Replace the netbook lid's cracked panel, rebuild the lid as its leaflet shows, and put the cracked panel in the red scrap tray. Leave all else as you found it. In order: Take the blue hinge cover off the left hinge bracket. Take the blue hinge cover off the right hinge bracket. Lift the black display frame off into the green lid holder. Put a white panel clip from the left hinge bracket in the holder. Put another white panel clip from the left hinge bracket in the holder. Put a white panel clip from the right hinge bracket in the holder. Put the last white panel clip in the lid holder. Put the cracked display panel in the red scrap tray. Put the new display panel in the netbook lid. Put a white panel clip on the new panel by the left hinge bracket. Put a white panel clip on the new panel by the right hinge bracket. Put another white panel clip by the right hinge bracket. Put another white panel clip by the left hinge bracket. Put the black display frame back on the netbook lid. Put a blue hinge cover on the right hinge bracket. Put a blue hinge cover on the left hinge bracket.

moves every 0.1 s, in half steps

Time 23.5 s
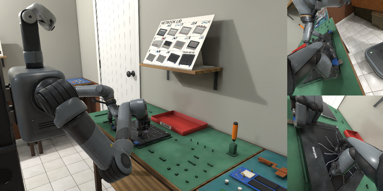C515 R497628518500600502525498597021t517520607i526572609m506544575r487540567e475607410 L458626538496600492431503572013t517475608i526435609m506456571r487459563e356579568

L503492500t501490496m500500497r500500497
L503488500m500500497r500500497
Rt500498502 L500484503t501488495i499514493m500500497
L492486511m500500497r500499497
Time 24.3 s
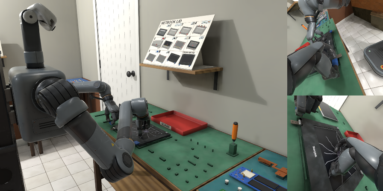C515 R497626517499600502520499598023t517519610i526572609m506544575r487540567e477606409 L451622547496600493431503572013t516475608i526435610m506455564r487458557e349573569

R491468461500468503500t500501498 L460522552
R487480449501466506500 L476528530
R487492446500466507500 L493530510
R486498443498464506500 L500520500
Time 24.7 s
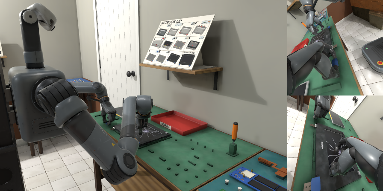C515 R494622507496600501495499600022t517520608i526572609m506544575r487540567e480602401 L445627555496600492431503572013t516475608i526435610m506455563r486458557e345572567

R485500445498464506500
R484500447498464506500
R484500447498466506500 L500500500
R486500451499470504500
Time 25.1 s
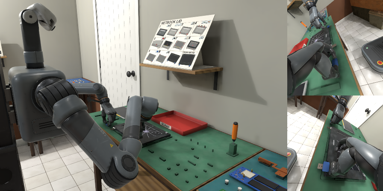C515 R490622496492600499469499595022t517520608i526572609m506544575r487540567e481599392 L445628555496600492431503572013t516475608i526435610m506455563r486458557e345572567

R489500460499474504500
R494500478
R499500494499496502500
R500500500
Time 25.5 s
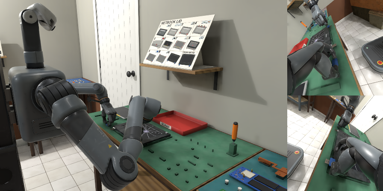C515 R489622490490599497458498591022t517520608i526572609m506544575r487540567e481598389 L445628555496600492431503572013t516475608i526435610m506455563r486458557e345572567

Lt503488495
Lt502491497i499511495
Lt501497499i500504499
L500502500t500501500i500499500
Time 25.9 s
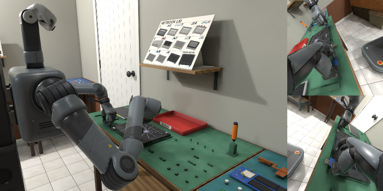C515 R489622490490599497458498591022t517520608i526572609m506544575r487540567e481598389 L445628555496600492431503572013t517475608i526435610m506455563r486458557e345572567

Lt500502500i500498500
Lt499503500i500497500
Lt500503500i501496500m500500501
L500496500500498500500t500505500i500493499m500501505r500501505
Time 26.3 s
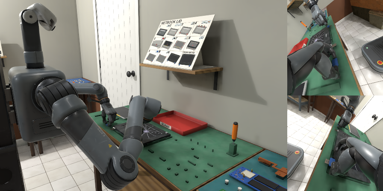C515 R489622490490599497458498591022t517520608i526572609m506544575r487540567e481598389 L445628555496600492431503572017t516477608i526433610m506455564r486458557e345572567

R500498500498500499500 L501478498500492500500t501503499m500500506r500502506
R500496500 L509458494503484500500m500500506r500502507
R500496500 L536458481504474498500i500499500m500500506r500501505
L564470470504466498500r500500504
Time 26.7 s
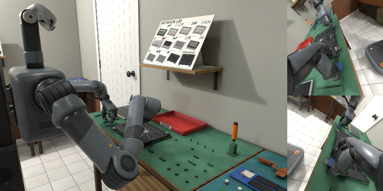C515 R489621490490599496458499591022t517520608i526572609m506544575r487540567e481597390 L449622553498600494422502563023t517480607i526427609m506455571r487460564e344570568

L581486462504464498500m500501504
L588496457504464495500
L589498455504462495500
L589498455505462496500
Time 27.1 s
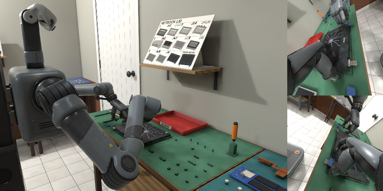C515 R489621490490599496458499591022t517520608i526572609m506544575r487540567e481597390 L467620544501600496408502539022t517480607i526427609m506456575r487460566e357578569

L587500454506464495500
L583502456505466494500
L563506467504472495500
L542508479504480498500
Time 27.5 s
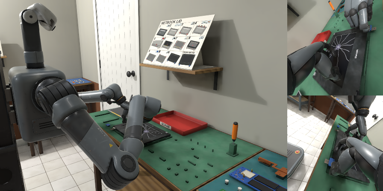C515 R489621490490599496458499591022t517520608i526572609m506544575r487540567e481597390 L485620536504600499401504515022t517480607i526427609m506456575r487459566e373589564

L520506490
L505504496501498498500
hold
hold
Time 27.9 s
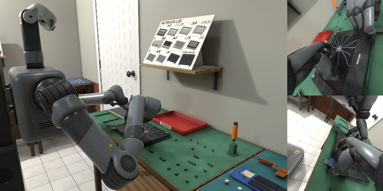C515 R489621490490599496458499591022t517520608i526572609m506544575r487540567e481597390 L487621535504600500401504511022t517480607i526427609m506456575r487459566e376591563

R504514495 L500510500
R505526489 L500520500
R504528491 L498526499
R504522495 L498528499
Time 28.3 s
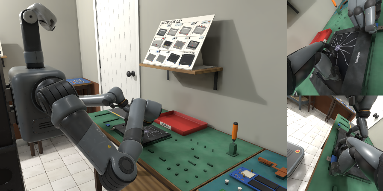C515 R490625489490599496458499591022t517520608i526572609m506544575r487540567e480598388 L487625535505600500401504511022t517480607i526427609m506456575r487459566e375592562

R501514498 L498522499
L500516500
Lt500500501
hold
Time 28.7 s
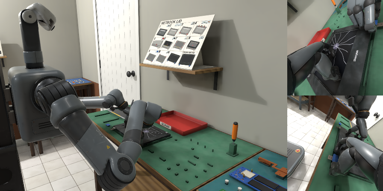C515 R490627488490599496458499591022t517520608i526572609m506544575r487540567e479598388 L487627534505600500401505511022t517480606i526427609m506456575r487459566e375593561

hold
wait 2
Lt501500502
R503500502
hold
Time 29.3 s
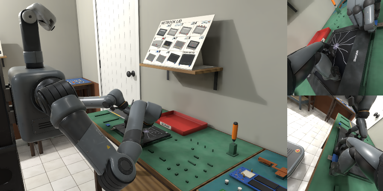C515 R490627488491599496458499591022t517520608i526572609m506544575r487540567e480598388 L487627534505600500401504511022t517480607i526427609m506456575r487459566e375593561

L500512500t501500502
hold
Rt500503500i500498501 L499512502
R502502501t500505500i500495501 L499514502
Ri500495500 Lt501500503
Ri499494500
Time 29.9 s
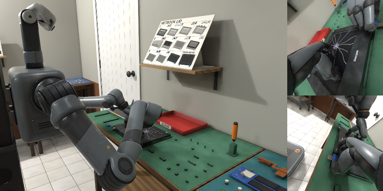C515 R490627488491599496458499591015t517524608i526567609m506544575r487540567e480598388 L487627534505600500401504511021t517480607i526427609m506456575r487459566e375592562

R502502501t500502500i499494500 L500516500
Rt500497500
Ri499494500
R502502501t501503499i500496498m500500499r500500499
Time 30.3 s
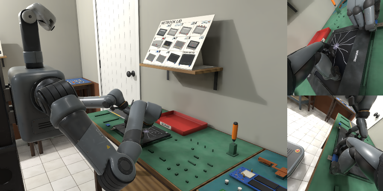C515 R490627489490599497458499591015t517522608i525563610m506544575r487540567e479598388 L487627534505600500401504511021t517480608i526427609m506456575r487459566e375592562

Rt501509497i500493495m500500497r500500497
Rt501513496i499490493
Rt501511496m500500497r500500497
R502500501t501512496i499486493m500500497r500500497
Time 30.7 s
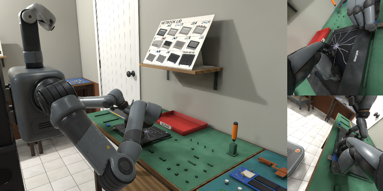C515 R490627488491599496458499591013t517525608i526564610m506544572r487540564e480598388 L487627534504600501401504511021t517480608i526427609m506456575r487459566e375592562

R502498501m500500497r500500497
R502496501m500500497r500500497
R502494501
R502492501m500500497r500500497
